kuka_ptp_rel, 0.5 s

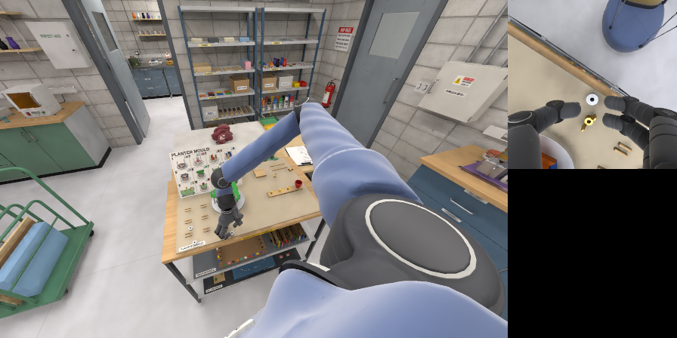R joints 86 50 -122 120 -60 -19 60, 553 -285 909, 0 0 -100, -11 99 0, 33, tips 0 -29 159, 15 27 160, -15 27 160. Torso joints 916. Base. Camera 120 -64 1741, 57 -50 -65, -66 -75 0

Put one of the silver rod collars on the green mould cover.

PTP_REL {A1 -2.10, A2 -0.25, A3 -0.14, A4 -1.68, A5 1.56, A6 -1.11, A7 -1.62}
